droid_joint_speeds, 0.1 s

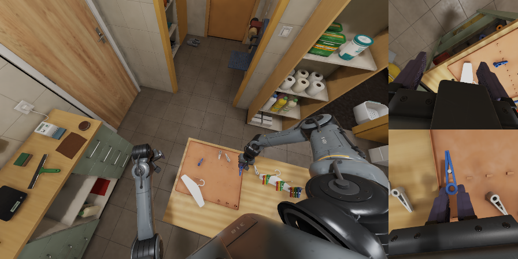R joints 34 61 -106 81 -30 -1 149, 162 -400 75, -22 21 -95, 69 73 0, 18. L joints 8 -3 -19 92 -1 -100 21, 454 96 267, 0 0 -100, 0 -100 0, 94. Torso joints 772. Base. Camera 211 -30 1042, 35 -21 -91, -51 -86 0

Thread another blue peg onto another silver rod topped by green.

[-0.08, 0.80, 0.04, 0.71, 0.09, -0.06, -0.09, 0.91, 0.00, 0.00, 0.00, 0.00, 0.00, 0.00, 0.00, 0.00, 0.000, 0.000, 0.000, 0.00]
